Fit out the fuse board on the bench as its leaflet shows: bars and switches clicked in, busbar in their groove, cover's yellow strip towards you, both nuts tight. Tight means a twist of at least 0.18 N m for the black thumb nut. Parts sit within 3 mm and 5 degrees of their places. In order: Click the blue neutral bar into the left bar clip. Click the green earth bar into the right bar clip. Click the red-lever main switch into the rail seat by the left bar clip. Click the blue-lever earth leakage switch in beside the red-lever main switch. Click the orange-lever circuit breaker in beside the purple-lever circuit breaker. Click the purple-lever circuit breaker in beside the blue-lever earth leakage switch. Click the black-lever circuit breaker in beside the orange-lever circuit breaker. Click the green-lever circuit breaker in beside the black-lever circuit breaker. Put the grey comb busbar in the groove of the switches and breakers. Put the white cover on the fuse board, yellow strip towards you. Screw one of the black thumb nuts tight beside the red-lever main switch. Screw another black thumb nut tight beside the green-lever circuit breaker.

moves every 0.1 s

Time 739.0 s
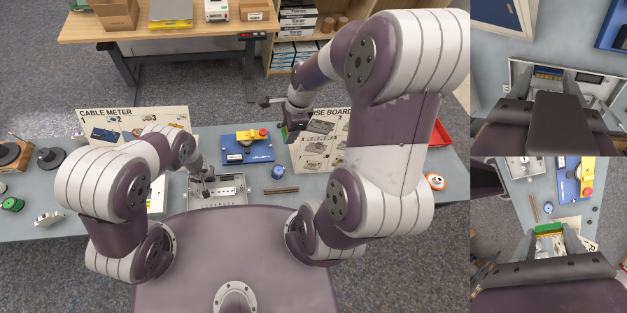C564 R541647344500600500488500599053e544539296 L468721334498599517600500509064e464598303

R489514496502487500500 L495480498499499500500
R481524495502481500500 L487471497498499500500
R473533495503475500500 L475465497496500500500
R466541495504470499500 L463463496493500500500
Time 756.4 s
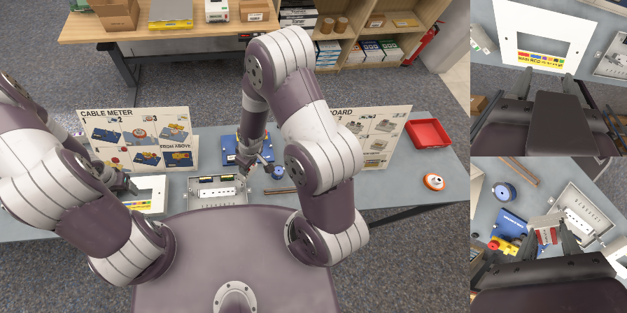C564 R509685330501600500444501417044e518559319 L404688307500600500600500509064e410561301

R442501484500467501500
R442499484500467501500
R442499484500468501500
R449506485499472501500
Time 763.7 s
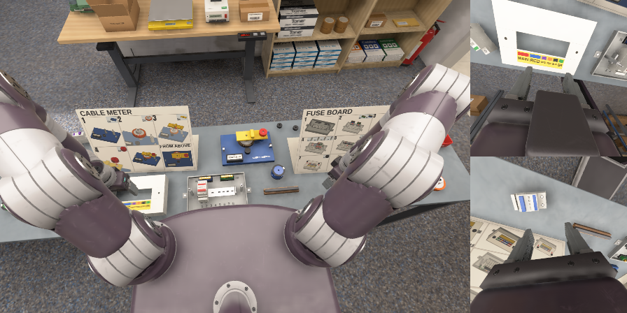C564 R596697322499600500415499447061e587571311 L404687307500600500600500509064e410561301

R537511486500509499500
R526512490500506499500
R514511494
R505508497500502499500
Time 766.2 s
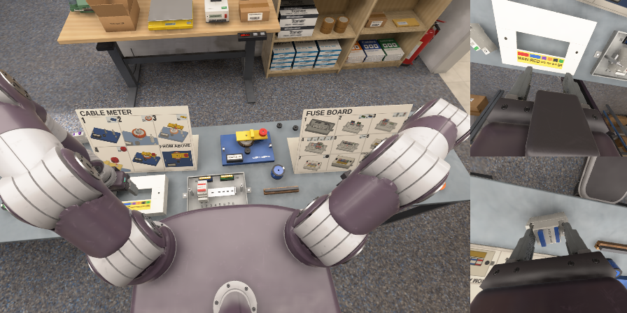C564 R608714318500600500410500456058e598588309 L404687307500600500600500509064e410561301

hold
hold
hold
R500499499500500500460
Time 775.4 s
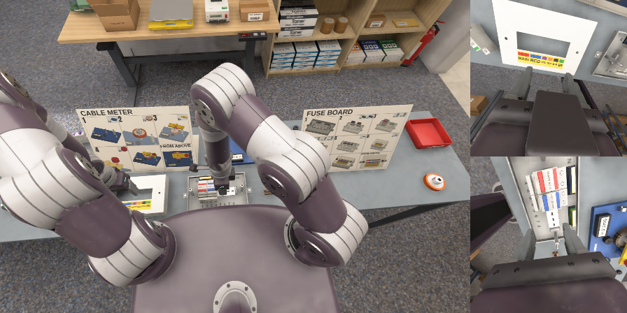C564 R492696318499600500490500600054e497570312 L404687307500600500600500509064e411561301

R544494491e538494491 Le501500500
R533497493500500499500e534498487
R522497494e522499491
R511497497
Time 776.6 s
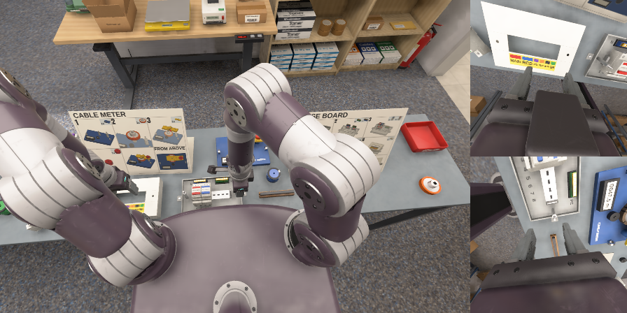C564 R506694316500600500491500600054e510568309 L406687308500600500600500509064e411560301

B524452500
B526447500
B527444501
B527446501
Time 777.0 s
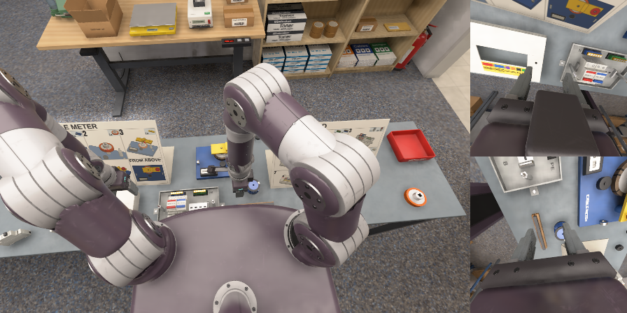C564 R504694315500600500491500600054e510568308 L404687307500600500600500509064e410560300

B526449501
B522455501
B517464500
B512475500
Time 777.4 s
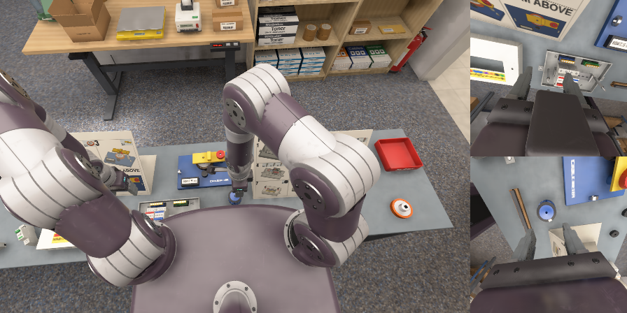C564 R503694315500600500491500600054e508568307 L403687307500600499600501509064e409560299

B507488500
hold
hold
hold
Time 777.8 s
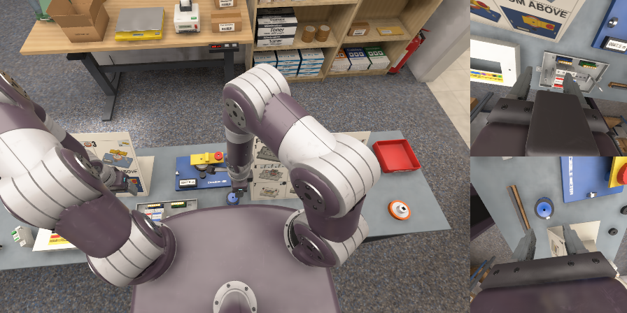C564 R504694316500600500491500600054e511568308 L404687307500600500600500509064e411560301

R502500500
hold
hold
hold
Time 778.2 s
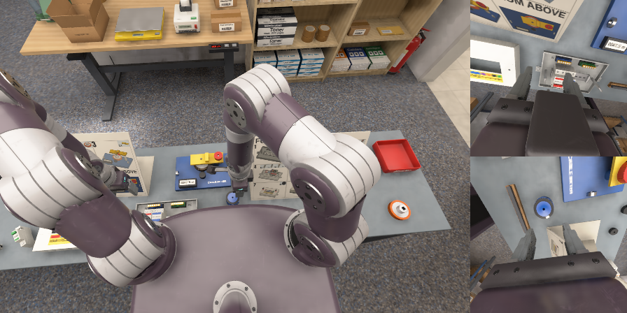C564 R504694315500600500491500600054e510568308 L404687307500600500600500509064e410560301

hold
hold
hold
R498500504500503500500
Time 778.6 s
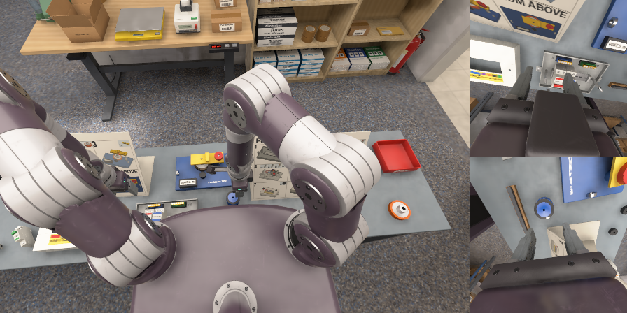C564 R504694316500600500491500600054e510568308 L404687307500600500600500509064e411560301

R492499510500506500500e499502500
R485498520500509500500
R479496530500513500500
R479492540500516500500
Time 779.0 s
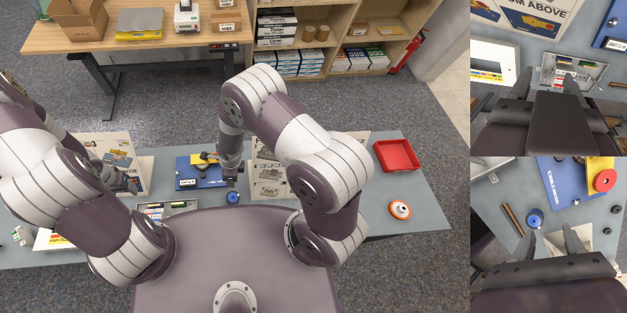C564 R496693327501600499508501600054e509569310 L404687307500600500600500509064e410560301

R482488549500517500504
R488484554501517501500
R495483556501516501497
R503487555501515500500
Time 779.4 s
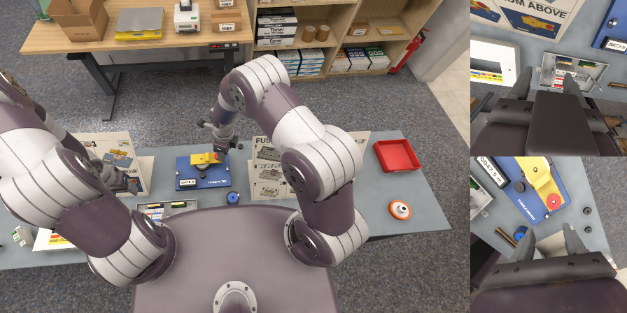C564 R491687350500600499532501595055e512570317 L404687307500600500600500509064e411560301

R511495552501514500500
R520504549501514500500
R529510546501514500500
R538514542501514500500
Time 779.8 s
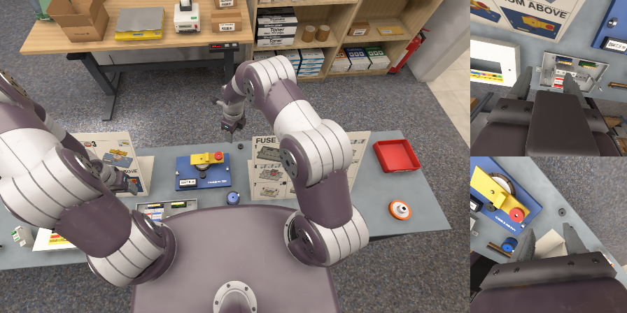C564 R501689372500600499552501586055e518578328 L404687307500600500600500509064e411560300

R545515536501514500504
R550512526502515499500
R555508517502517499500
R560504509501519499497
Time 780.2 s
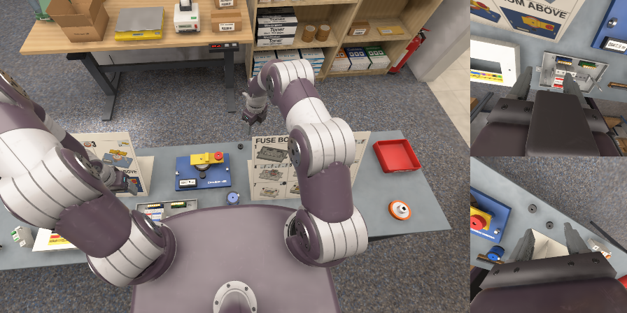C564 R523694382500600499571501570059e530586335 L404687307500600500600500509064e410560300

R563502503501519500500
R564501502501519500500
R564502502500519499500
R565502502500519499500
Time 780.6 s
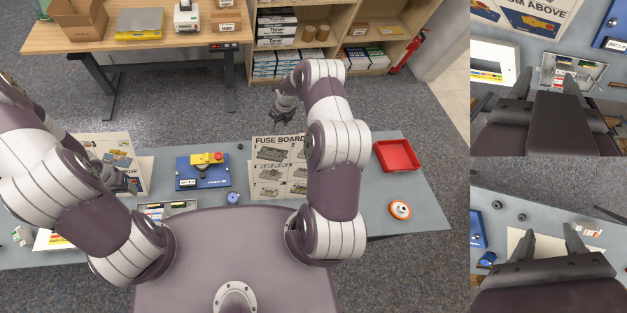C564 R550695384499600499588501547056e547586337 L404687307500600500600500509064e410560300

R563502503500519499500
R559504502500519499505
R554506500500517499500
R543510499500513499497
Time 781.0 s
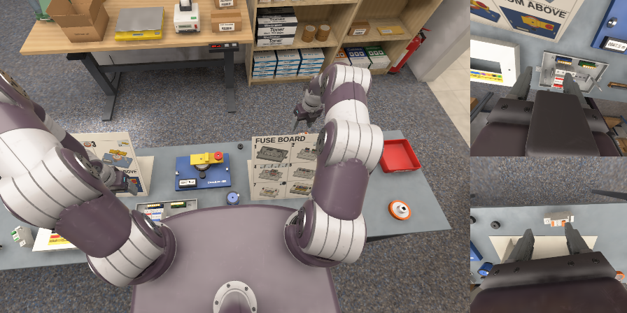C564 R574697386499600499598501522061e562590337 L404686307500600500600500509064e410560300

R530512499500509499500
R516512499500505499500
R506510499
R502505499501500499500
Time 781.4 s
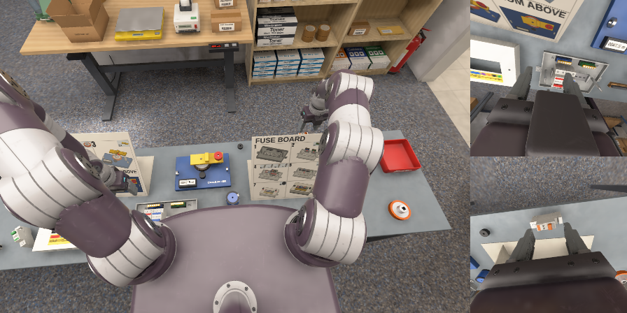C564 R580702386500600499599501515059e567596337 L404687307500600500600500509064e410560300

R500501498
hold
hold
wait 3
R499499499
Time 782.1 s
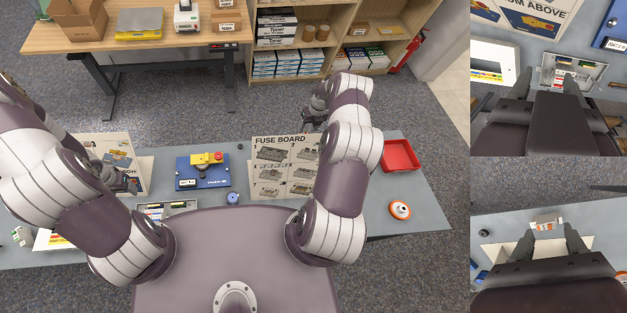C564 R580702386500600500599500515059e566596337 L404687307500600500600500509064e410560300

hold
hold
hold
R499506500
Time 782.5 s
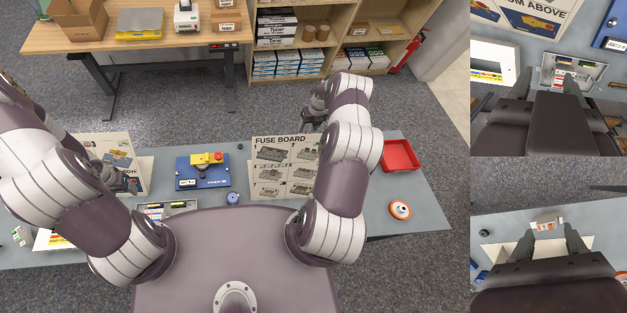C564 R580702386500600500599500515059e566596338 L404687307500600500600500509064e410560300

R498513501
R497516501
R496515501
R497515499
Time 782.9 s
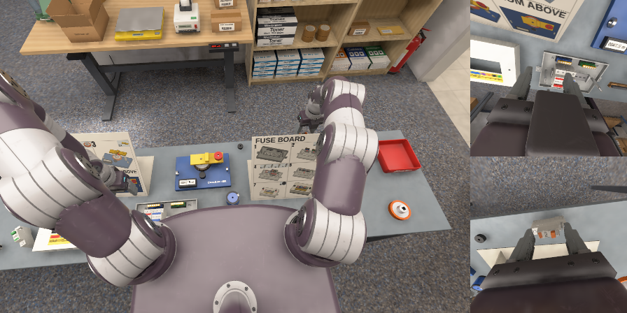C564 R578709387500600499599500515059e566602339 L404687307500600500600500509064e410560300

R500513498
R501509498
R500506499
hold
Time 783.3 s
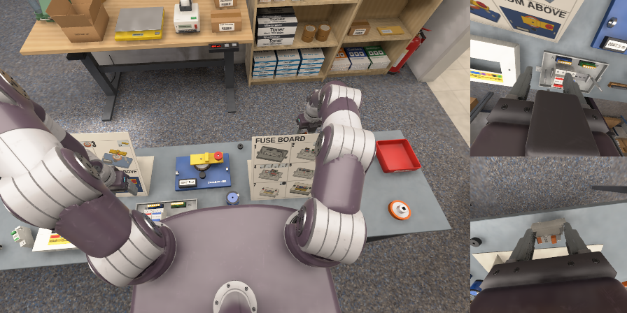C564 R578713387500600499599500515059e566607339 L404686307500600500600500509064e410560300

hold
R500499499500500500460
R500499499500500500460
R500499499500500500460
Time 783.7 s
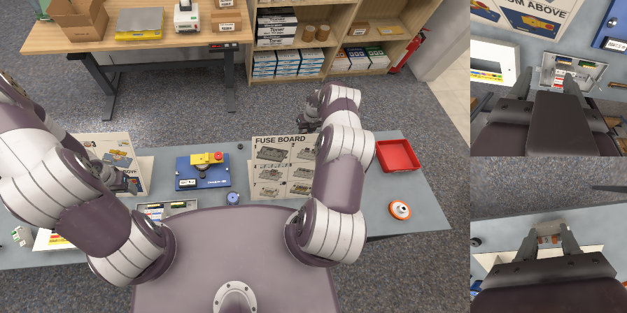C564 R578713387500600499599500515044e566607339 L404686307500600500600500509064e410560300

R500499499500500500490
R500499499500500500490
R500499499500500500490
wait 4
R501492499
R501482498
R500467496500499500500
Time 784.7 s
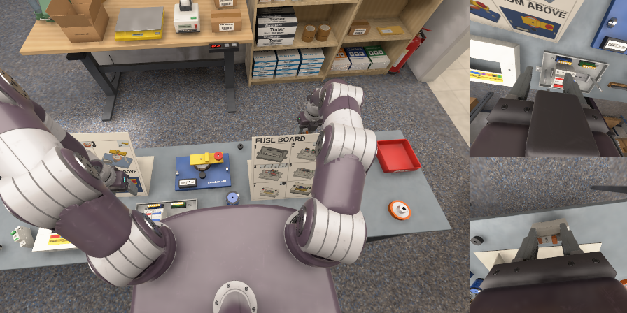C564 R579710386500600500599500515044e566603338 L404687307500600500600500509064e410560300

R499455492500498500500
R499444490499496500500
R499440489499495500500
R500436490499495500500
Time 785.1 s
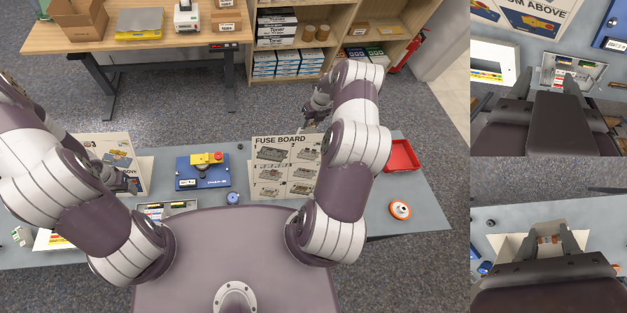C564 R578688383501600500598499520044e565583334 L404687307500600500600500509064e410560300

R500437489499495500500
R501438488499495500500
R501438485499494501500
R498441479499491501500
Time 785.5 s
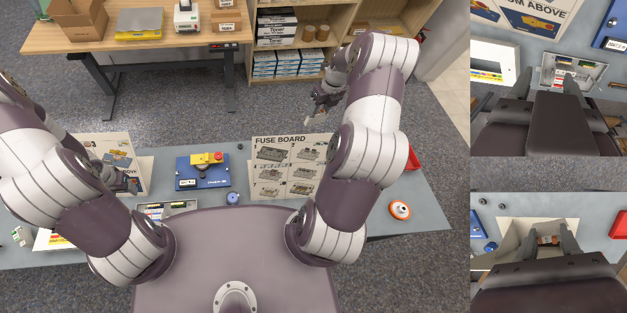C564 R578661378501600500596499528044e563563324 L404687307500600500600500509064e410560300

R493446473499488500500
R488451466499486500500
R484456460499483500500
R485467454499481501500
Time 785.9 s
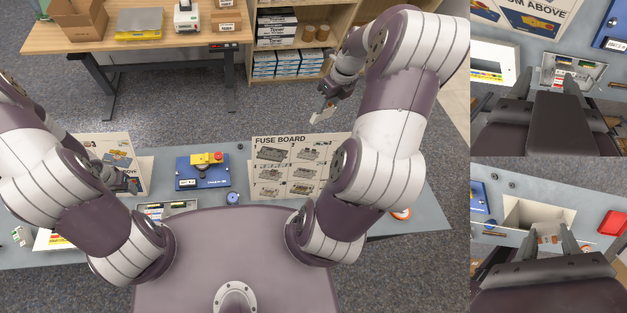C564 R574640364501600501588499548044e558546307 L404687307500600500600500509064e410560300

R490479451499480501500
R496496449499480501500
R502510449499479500500
R508522453499480500500
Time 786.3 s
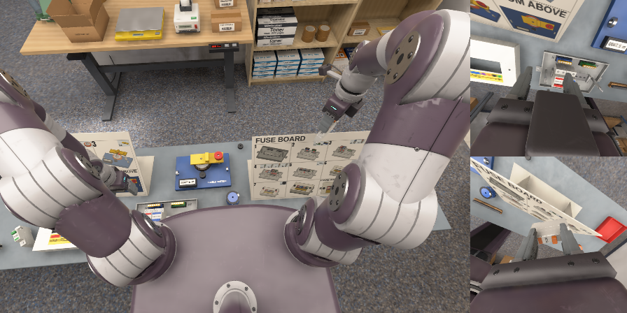C564 R571638344500600501569499572044e555538291 L404687307500600500600500509064e410560301

R513528459499482500500
R518530466499484500500
R521530472499486499500
R520528476499488499500
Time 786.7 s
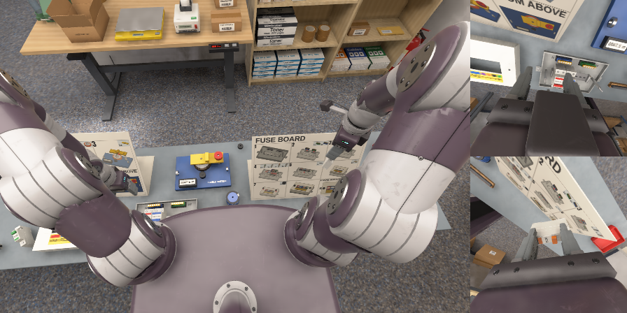C564 R578651329500600501550500587044e558540289 L404687307500600500600500509064e410560301

R517523480499490500500
R513516486500493500500
R509510491500496499500
R505504495500498499500
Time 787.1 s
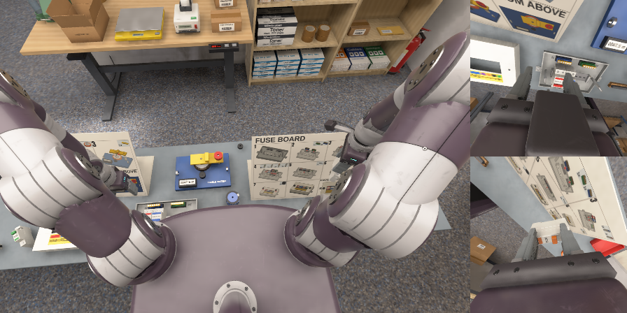C564 R584659323500600500540500592044e563543291 L404687307500600500600500509064e410560301

hold
hold
hold
B493500500
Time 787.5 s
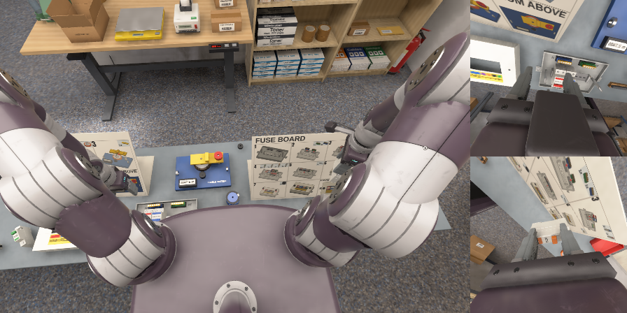C564 R584659322500600500539500592044e564543291 L404687307500600500600500509064e410560301

B481500500
B468500500
B457500499
B447500499
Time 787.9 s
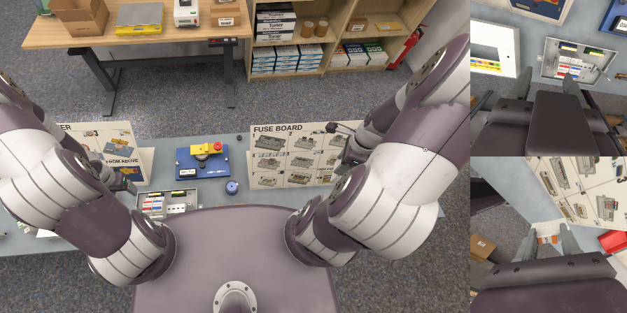C564 R584659321500600500539500592044e563543292 L404686306500600500600500509064e410560301

B440500500
B438500500
B439500499
B442500499
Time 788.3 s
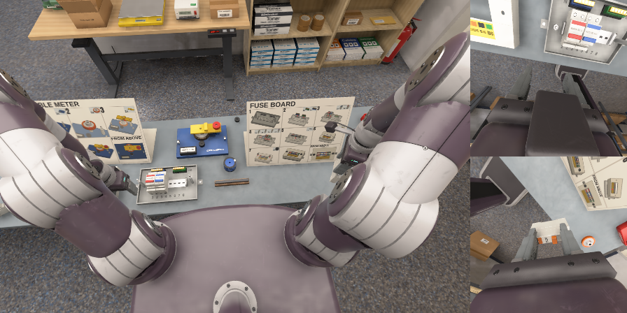C564 R584659323500600500539500592044e563543295 L404686308500600500600500509064e410560305

R500500501 B449500500
B457500500
B468500500
B482500500
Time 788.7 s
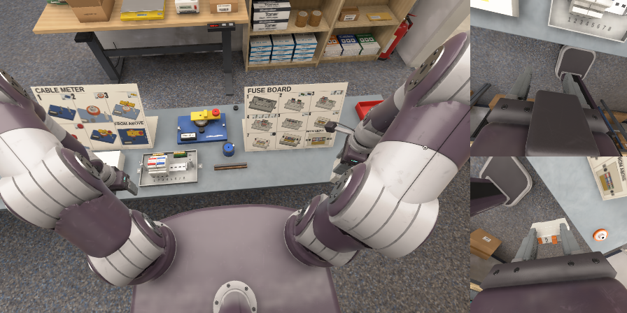C563 R584659324500600501539499592044e563543295 L404686308500600500600500509064e410560304

B494501500
B500504500
B501509500
B500515500
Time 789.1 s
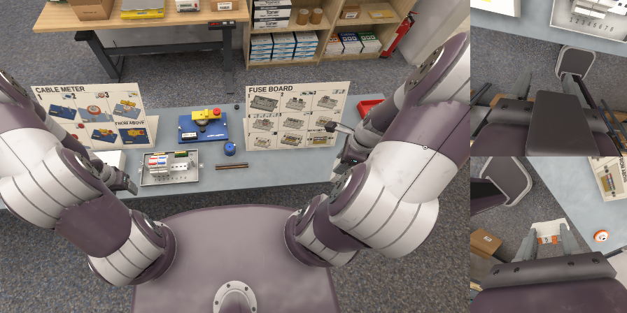C564 R584659322500600500539500592044e563543290 L403686307500600499600500509064e409560300

B500520500
B500525500
B500530500
B500536500
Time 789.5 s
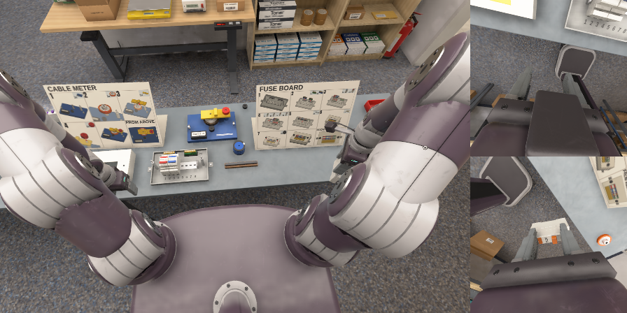C564 R584659323500600500539500592044e565543292 L403686307500600500600500509064e411560301

B500541500
B500545499
B500549499
B500552500
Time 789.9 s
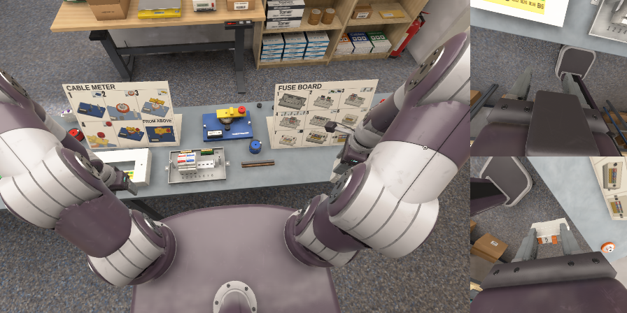C564 R584659323500600500539500592044e566543292 L404686307500600500600500509064e412560301

B500557500
B500561500
B500563500
B500565500
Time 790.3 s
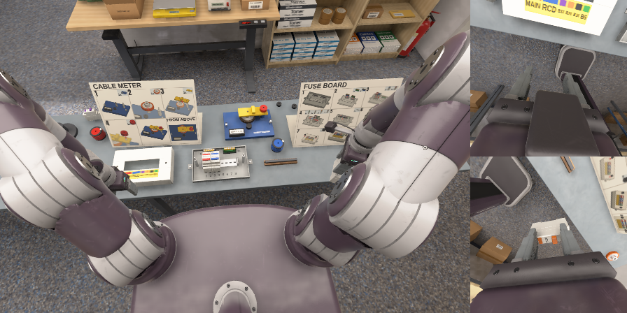C564 R584659323500600500539500592044e567543292 L404687307500600500600500509064e414560301

B500569500
B500571500
B500572500
B500573500
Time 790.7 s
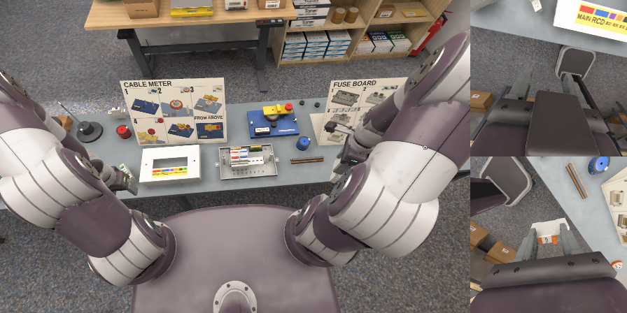C564 R584659323500600500539500592044e568543292 L404687307500600500600500509064e414560301

B500573500
B500575500
B500574500
B500573499
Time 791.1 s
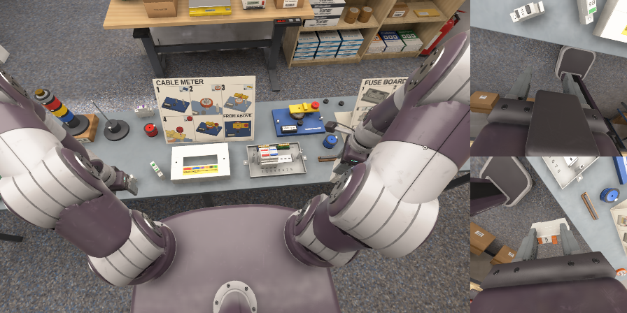C564 R584659323500600500539500592044e568543292 L404687307500600500600500509064e414560301

B500573499
B500572500
B500571500
B500568500
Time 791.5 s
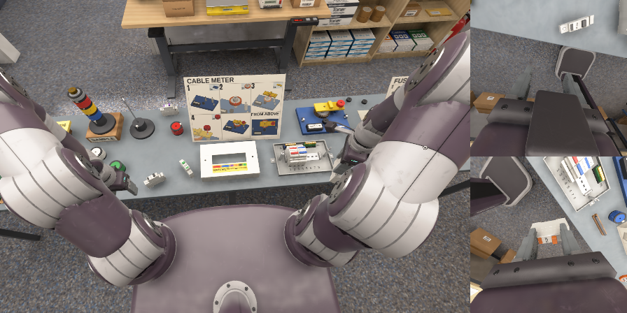C564 R584659323500600500539500592044e568543292 L404687307500600500600500509064e414560301

B500565500
B500563500
B500560500
B500557500
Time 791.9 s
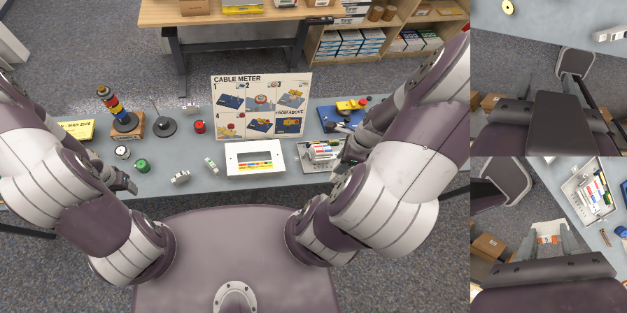C564 R584659323500600500539500592044e564543291 L404687307500600500600500509064e410560301

B500552500
B500550500
B500545500
B500540500
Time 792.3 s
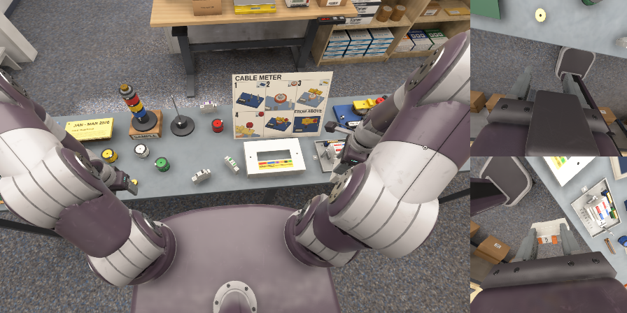C564 R585659323500600500539500592044e567543292 L404687307500600500600500509064e413560301

B500536500
B500531500
B500525500
B500520500
